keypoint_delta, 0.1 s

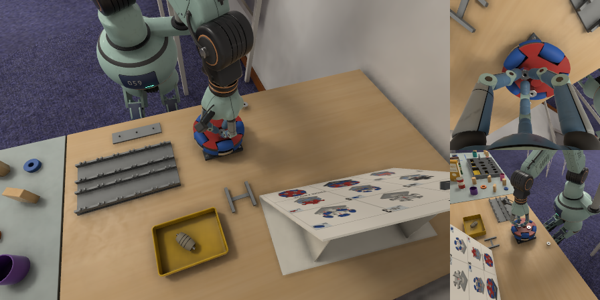R 4 469 339, 0 100 1, -51 -1 86, 14, tips 0 -15 146, 13 8 147, -13 8 146. Base. Camera 572, 2 86 50, 100 -3 0

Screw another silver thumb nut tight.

R500502500498500504503500496t500500500i500499499m500500500 B500500500
